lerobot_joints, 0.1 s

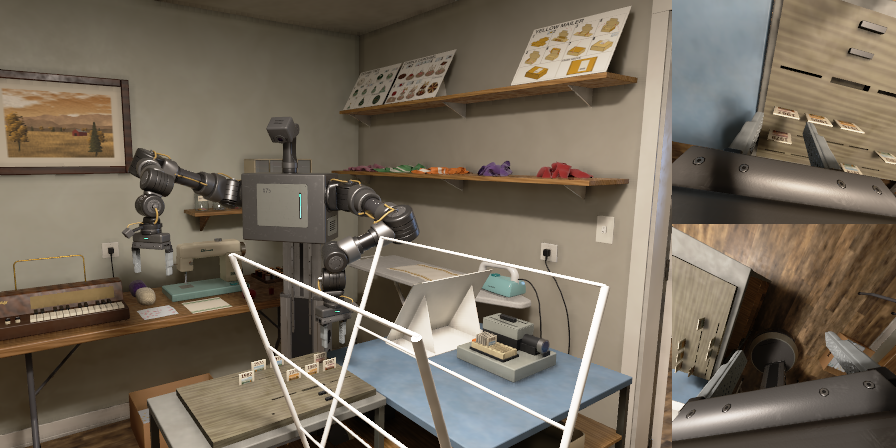R joints 113 27 -118 88 -73 21 150, 580 -256 1146, 0 0 -100, 0 -100 0, 110. L joints 80 45 -110 111 -67 -16 25, 433 306 917, 0 0 -100, 78 -63 0, 56. Torso joints 872. Base. Camera 1836 760 1502, -94 -30 -14, -30 95 0
{"right_j1.pos": 112.7, "right_j2.pos": 26.9, "right_j3.pos": -118.1, "right_j4.pos": 88.4, "right_j5.pos": -73.2, "right_j6.pos": 20.6, "right_j7.pos": 149.7, "right_grip.pos": 100, "left_j1.pos": 80.0, "left_j2.pos": 44.6, "left_j3.pos": -110.0, "left_j4.pos": 110.5, "left_j5.pos": -66.9, "left_j6.pos": -15.9, "left_j7.pos": 25.0, "left_grip.pos": 51, "t1.pos": 872.3, "forward.pos": 0.0, "left.pos": 0.0, "turn_left.pos": 0.0}

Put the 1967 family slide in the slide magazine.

{"right_j1.pos": 112.7, "right_j2.pos": 26.8, "right_j3.pos": -118.1, "right_j4.pos": 88.5, "right_j5.pos": -73.2, "right_j6.pos": 20.6, "right_j7.pos": 149.8, "right_grip.pos": 100, "left_j1.pos": 76.9, "left_j2.pos": 42.5, "left_j3.pos": -110.2, "left_j4.pos": 107.4, "left_j5.pos": -64.6, "left_j6.pos": -17.6, "left_j7.pos": 23.8, "left_grip.pos": 51, "t1.pos": 872.3, "forward.pos": 0.0, "left.pos": 0.0, "turn_left.pos": 0.0}
